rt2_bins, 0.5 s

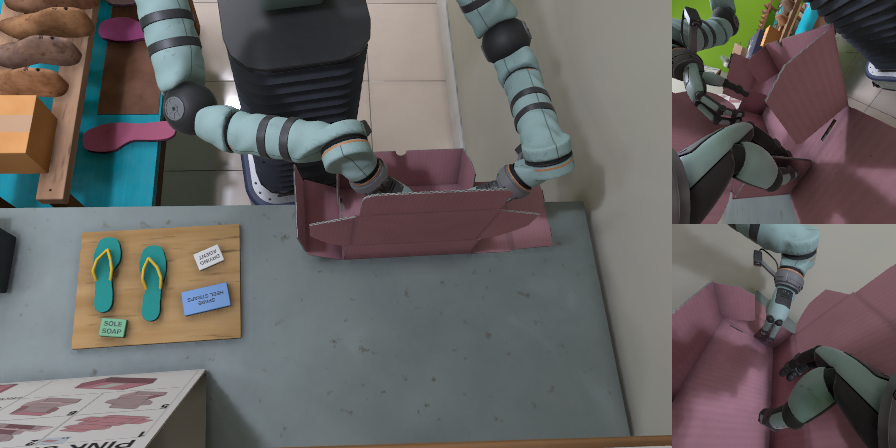R 543 106 89, 7 3 -100, 58 82 6, 49, tips 13 11 105, 17 71 105, 3 75 105. L 568 257 32, 34 -4 -94, 9 100 -1, 0, tips 12 -33 104, 18 -42 105, 4 -43 105. Base. Camera 857 -96 981, -33 10 -94, 19 98 4

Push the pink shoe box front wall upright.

0 90 128 163 161 102 40 157 128 133 127 128 123 128 128 124 128 128 128 128 128 128 128 255 128 128 128 128 128 128 128 128 128 128 128 128
